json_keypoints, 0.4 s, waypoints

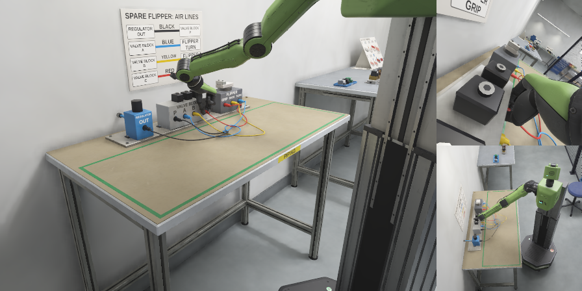R 320 -622 907, -5 -10 -99, -85 -52 10, 6, tips 13 33 125, 22 55 126, 7 53 128, -11 43 56. Base. Camera 575 608 1245, -23 -90 -37, -97 25 -1
{"arm": {"points": [326.3, -609.0, 1025.9, 331.2, -614.8, 905.4, 309.0, -628.3, 908.0], "thumb": [13.0, 32.7, 124.7], "index": [21.9, 55.0, 126.2], "middle": [6.8, 52.6, 127.6], "ring": [-10.7, 42.7, 55.7]}, "base": [0.0, 0.0, 0.000]}

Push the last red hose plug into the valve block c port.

{"arm": {"points": [324.9, -603.9, 1026.4, 325.8, -614.1, 906.4, 308.9, -624.4, 908.8], "thumb": [18.3, 63.0, 112.6], "index": [20.4, 39.3, 119.9], "middle": [4.2, 34.4, 116.8], "ring": [-10.7, 42.7, 55.8]}, "base": [0.2, 0.0, 0.001]}
